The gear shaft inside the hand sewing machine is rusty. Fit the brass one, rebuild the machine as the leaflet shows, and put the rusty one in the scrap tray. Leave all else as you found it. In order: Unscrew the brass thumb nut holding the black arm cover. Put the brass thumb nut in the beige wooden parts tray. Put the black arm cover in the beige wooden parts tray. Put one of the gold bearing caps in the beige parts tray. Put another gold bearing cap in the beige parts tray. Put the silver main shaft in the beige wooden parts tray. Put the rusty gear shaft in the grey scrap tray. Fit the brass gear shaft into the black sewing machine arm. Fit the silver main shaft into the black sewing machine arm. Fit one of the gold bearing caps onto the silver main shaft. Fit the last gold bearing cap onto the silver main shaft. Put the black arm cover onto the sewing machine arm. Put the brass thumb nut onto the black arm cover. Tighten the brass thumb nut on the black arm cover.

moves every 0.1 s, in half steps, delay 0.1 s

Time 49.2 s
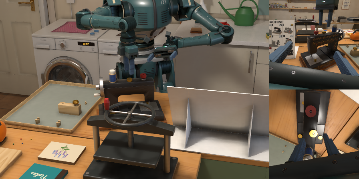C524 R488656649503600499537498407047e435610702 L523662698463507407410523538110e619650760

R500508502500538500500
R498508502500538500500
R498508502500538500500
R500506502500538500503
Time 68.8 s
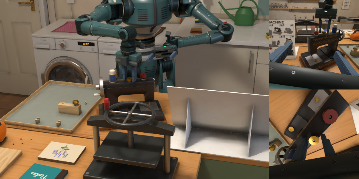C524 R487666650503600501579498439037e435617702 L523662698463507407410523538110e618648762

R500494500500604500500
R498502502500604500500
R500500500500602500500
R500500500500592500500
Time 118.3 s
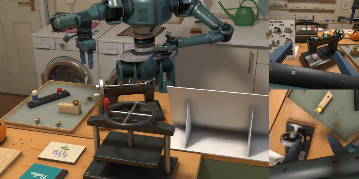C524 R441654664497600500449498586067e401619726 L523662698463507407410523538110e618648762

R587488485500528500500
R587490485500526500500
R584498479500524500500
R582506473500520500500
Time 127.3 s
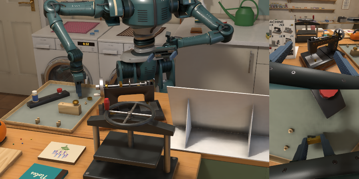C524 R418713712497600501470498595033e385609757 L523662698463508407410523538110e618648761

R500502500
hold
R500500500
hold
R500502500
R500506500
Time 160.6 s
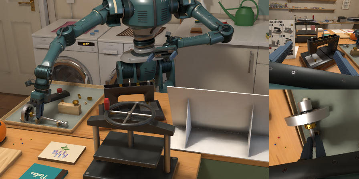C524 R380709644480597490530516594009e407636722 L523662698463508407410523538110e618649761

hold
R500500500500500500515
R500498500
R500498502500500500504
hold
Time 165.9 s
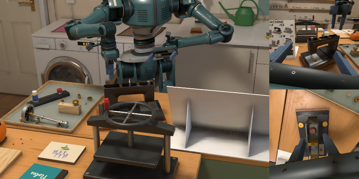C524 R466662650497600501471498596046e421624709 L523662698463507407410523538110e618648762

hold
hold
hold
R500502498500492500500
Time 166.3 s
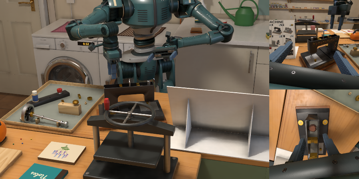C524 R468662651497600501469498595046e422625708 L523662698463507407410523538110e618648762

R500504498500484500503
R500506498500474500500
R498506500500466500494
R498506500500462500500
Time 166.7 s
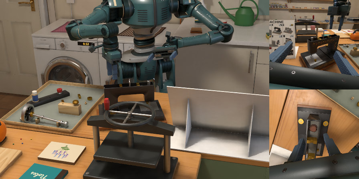C524 R468663650497600501456498590049e422625708 L523662698463507407410523538110e618648762

R500506500500462500497
R500508498500462500500
R500508498500462500500
R500508498500462500500
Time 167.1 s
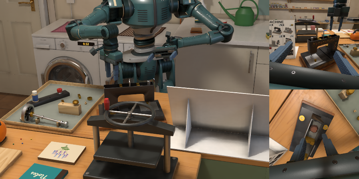C524 R468665650497600500432498573042e422625708 L523662698463507407410523538110e618648762

R500508498500462500500
R500508498500462500500
R498506500500462500497
R498506500500462500507
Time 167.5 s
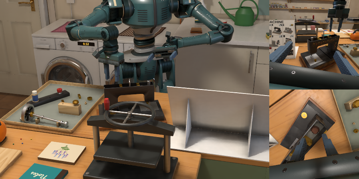C524 R468666650497600499414498551042e422625708 L523662698463507407410523538110e618648762

R498506500500464500500
R498506498500464500500
R498506498500462500505
R498506498500462500500
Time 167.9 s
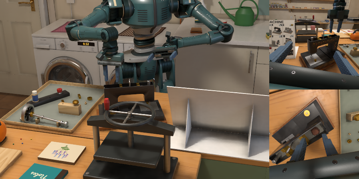C524 R468668650497600498403498525039e422625709 L523662698463507407410523538110e618648762

R498506498500464500500
R500506498500468500500
R500506500500472500500
R500504500500478500500
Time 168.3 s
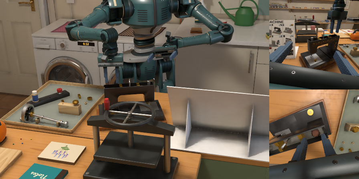C524 R468669649498600497400498499037e422625709 L523662698463507407410523538110e618648762

R498502500500484500503
hold
R500500500
R500500500500500500496
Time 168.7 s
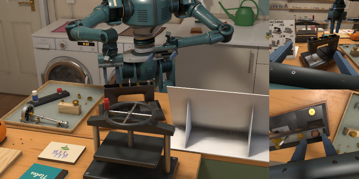C524 R468669649498600497401498490040e422625709 L523662698463507407410523538110e618648762

hold
hold
hold
hold
R498506500500500500497
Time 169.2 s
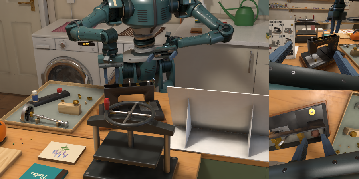C524 R468669649498600497401498490036e422625709 L523662698463507407410523538110e618648762

R496512499500500500495
R494514499
R494514499
R498512500
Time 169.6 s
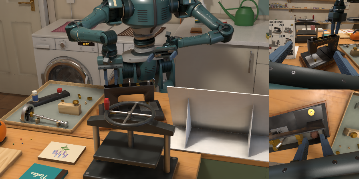C524 R467672649498600497401498490031e421626709 L523662698463507407410523538110e618648762

R500512500
R502512500
R500512500
R500510500
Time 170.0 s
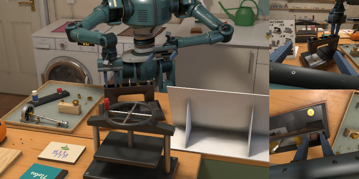C524 R467674649498600497401498490031e421627709 L523662698463507407410523538110e618648762

R500510500
hold
hold
hold
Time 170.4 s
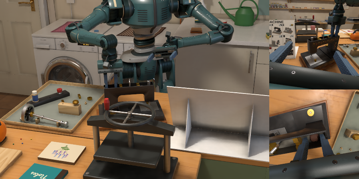C524 R467676649498600497401498490031e421628709 L523662698463507407410523538110e618648762

R502506502
R502510502
R500512500
R498512498
R498510498
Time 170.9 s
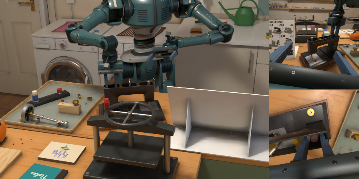C524 R467678649498600497401498490031e421628710 L523662698463507407410523538110e618648762

R500508500
R500508500
R500506500
R500504500
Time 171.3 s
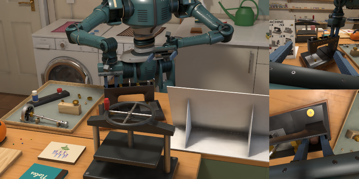C524 R467680649498600497401498490031e421629710 L523662698463507407410523538110e618648762

hold
hold
hold
R500500500500500500469
hold
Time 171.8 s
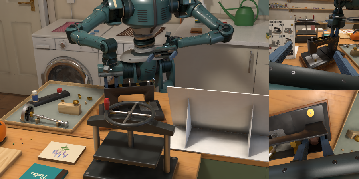C524 R467680649498600497401498490031e421629710 L523662698463507407410523538110e618648762

hold
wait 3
R500498500
R500496500
R500492500
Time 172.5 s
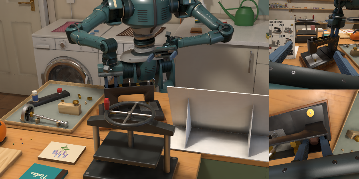C524 R467680649498600497401498490029e421629710 L523662698463508407410523538110e618648762

R500490500
R500490500
R500490500
R500490500
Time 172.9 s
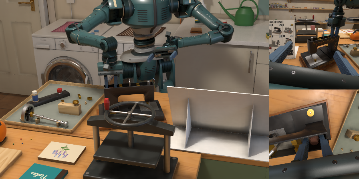C524 R467678649498600497401498490029e421629710 L523662698463507407410523538110e618648762

R500492502
hold
hold
R500490500
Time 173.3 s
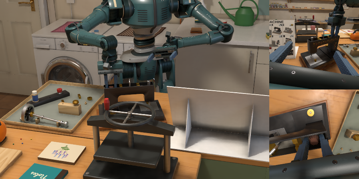C524 R467677649498600497401498490029e421628710 L523662698463508407410523538110e618648762

R498480500
R500476500
R500480502
R500480502
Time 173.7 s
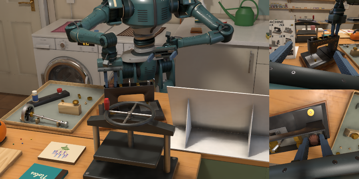C524 R467673649498600497401498490029e421627709 L523662698463507407410523538110e618648762

R500478502
R500476502
R500478502
R500486500
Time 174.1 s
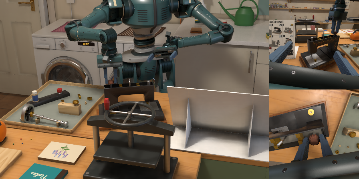C524 R467669649498600497401498490029e421625709 L523662698463508407410523538110e618648762

hold
hold
hold
R500488502
R500474502
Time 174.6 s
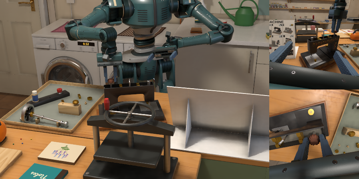C524 R467668649498600497401498490029e421625709 L523662698463508407410523538110e618648762

R500466500
R502466500
R502468498
R502472500
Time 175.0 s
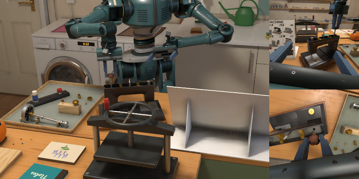C524 R467661649498600497401498490029e422622708 L523662698463507407410523538110e618648762

R500480500
hold
hold
hold
R500494502 L498504500500500502496
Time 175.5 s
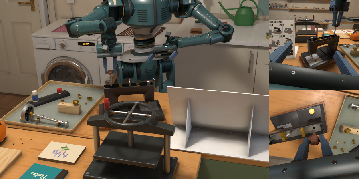C524 R467657649498600497401498490029e422621708 L523662698463508407410523538110e618648762

R501486504 L494508501500502502489
R512482514500502500500 L488514502501502504500
R525484527500504500500 L483518504501504506491
R542492546500504500500 L481520504501504506500
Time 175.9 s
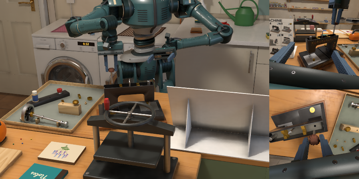C524 R469655651498600497400498491029e422620708 L521664699462507408410520539094e617650762

R554500562500506500500 L483520504501502506492
R556506566502506500500 L483518504501502506500
R552510563502506498500 L483518504501504508493
R547516555500506498500 L483518504501504508500
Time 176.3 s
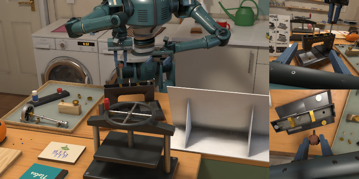C524 R480655664498600497400498495029e422621708 L517668699459506409410516541079e615654762

R544522548500504500500 L483520504501504506492
R540524548502504500500 L481518504501504506500
R538524547e503484496 L482518502501502506492
R538524547500504500500 L482516502501502506500
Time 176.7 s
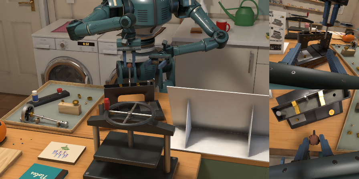C524 R489660675498600497400498498029e423624708 L513672700456504410411510544063e612658763

R538522547500506500500 L484516502501504506493
R542524548 L484516502501504506500
R540526546500504498500 L484516502501504506494
R537520543 L485516504501502506500
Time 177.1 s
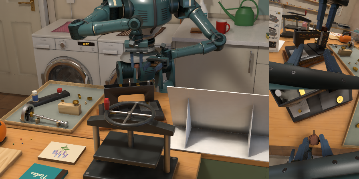C524 R497664684498600497400498501029e425623706 L510675700455503411411506546053e609661763

R531514540500504500500 L489514505501502506500
R522512531 L492510503
R513510520 L492506501500502502500
R507504509 L494504501
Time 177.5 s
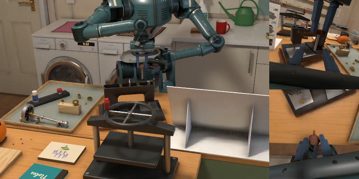C524 R503668693498600497400498504029e429626705 L507678701453502412412502547047e607664764

L498502502500500500503
R500500500
R500500500 L500500500500500500496
hold
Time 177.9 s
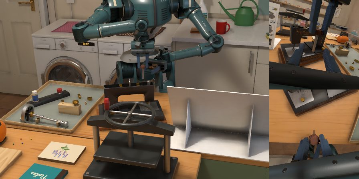C524 R504669693498600497400498503029e430626705 L507678701453501412412502547049e607664764

hold
L497500494
L494500487500500500493e491492491
L489502480
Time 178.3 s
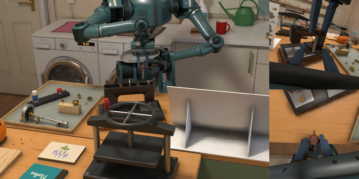C524 R504669693498600497400498503029e430626705 L506678700453501412412502547040e606664764

L485504476500500500495
L485502474
L487500474500500500497
L487498478
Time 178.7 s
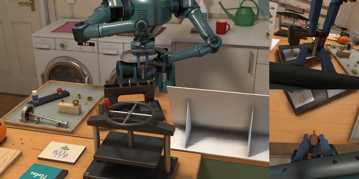C524 R504669693498600497400498503029e430626705 L503679695453501412412502547029e603663761

L488498482
L490498487
L495500491
L499500494
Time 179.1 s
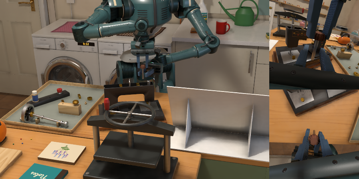C524 R504669693498600497400498503029e430626705 L501679692453501412412502547029e600663759

L500498498500500500503
hold
hold
L500500500500500500495
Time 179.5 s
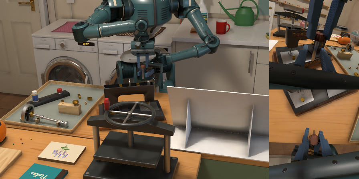C524 R504669693498600497400498503029e430626705 L501678691453501412412502547032e599663758

hold
hold
L500500500500500500473
hold
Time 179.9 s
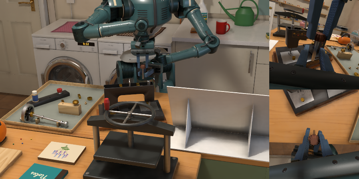C524 R504669693498600497400498503029e430626705 L501678691453501412412502547023e599663758

hold
hold
L500502500
hold
hold
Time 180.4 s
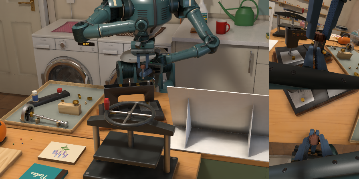C524 R504669693498600497400498503029e430626705 L501678691453501412412502547007e599663758

hold
R500498500500500500514
R500498500500500500504
hold
L500498500
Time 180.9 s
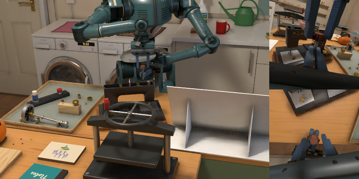C524 R504669693498600497400498503039e430626705 L501679691453502412412502547007e599663759

hold
hold
R500500500500500500509
hold
hold
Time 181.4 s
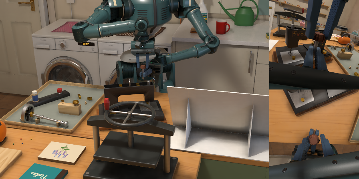C524 R504669693498600497400498503033e430626705 L501679691453501412412502547007e599663759

hold
R500498500
R500490500
R500478500
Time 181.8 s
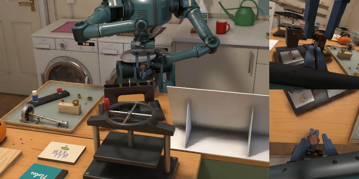C524 R504668693498600497400498503042e430626705 L501679691453501412412502547007e599663759

R500464502500500500505
R502466500
R500482500
R500496500
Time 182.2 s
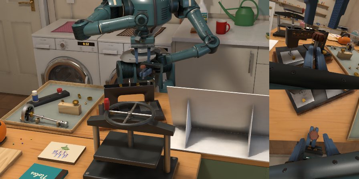C524 R504662694498600497400498503047e430623704 L501678691453501412412502547007e599663759

hold
hold
R500500500500500500503
hold
R500500500500500500494
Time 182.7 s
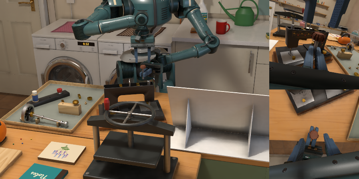C524 R504662694498600497400498503050e430623704 L501679691453501412412502547007e599663759

hold
hold
R482500498500502500500 L520502501502498502500
R463498493500506500500 L542504500505494507500
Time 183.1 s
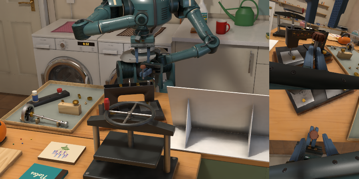C524 R504662694498600497400498503044e430623704 L501679691453501412412502547007e599663759

R441496492500508500500 L569504499507490509500
R425496490500508500500 L583504499508488513500e552492531
R417504489502508500500 L578504492512484518500
R417512487502506500500 L563504484513480520500
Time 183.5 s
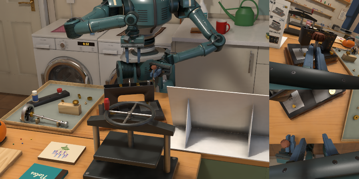C524 R490661691498600497400498509044e420622709 L517680691459503409409492540007e608662764

R420518483500506500500 L553504481515478520500
R420518481500506502500 L555506483515478520500
R418516483500508502500 L557504483515478520500
R415516485500508500500 L559504484515478520500
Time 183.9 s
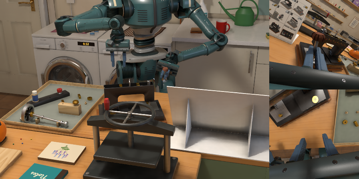C524 R472665688498600498401498514044e406622720 L529680687473509404406474523007e612663768

R415518487500506500500 L557502483515478522500
R413520486500506500500 L555502483515478522500
R415522485500506500500 L553502481515478520500
R422522483500506500500 L553504481515478520500e508492501
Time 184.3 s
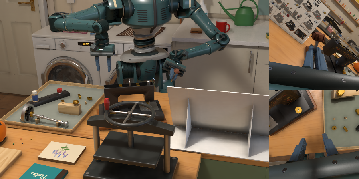C524 R454669685498600498402499519044e396620732 L541681683487517402410457504007e615663771

R436528479500506502500 L555504483515478520500
R451532471500506502500 L556504485515478520500
R458534468 L556504485515478520500
R458530468500504500500 L555502483515478520500
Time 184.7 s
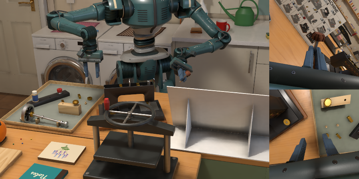C524 R441675680498600498403498523044e392619738 L553682679500528404418444484007e617662772

R454532470500506500500 L557502483515478520500
R454534470 L556504485515478522500
R454532470498504500500 L554506485515478522500
R456530468498506500500 L554506487515480520500
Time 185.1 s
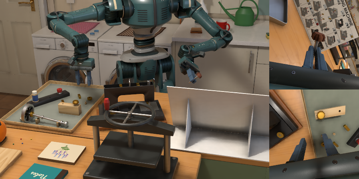C524 R431682673498600499403498526044e392620738 L566683675509540409433435465007e619660773

R462526471 L554506487515480520500
R469522476500502502500 L554508487515478520500
R476518481500502502500 L554514485515478520500
R482514487 L555520483515478520500
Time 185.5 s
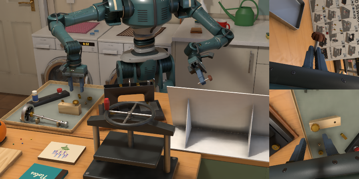C524 R423688667498600498404498528044e393621736 L577685672516552416450431448007e621658773

R489506494500502500500 L553522483515478522500
L551522483515478522500
L551520481515480520500
L549520478515480520500
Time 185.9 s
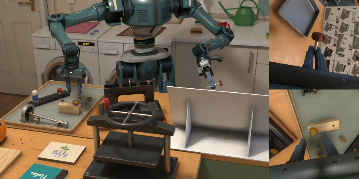C524 R421689666498600499404498530044e394622735 L589690668520564426471432433007e621657772

L551522479515478520500
L553524481515478520500
L553522483515478520500
L553520483515478520500
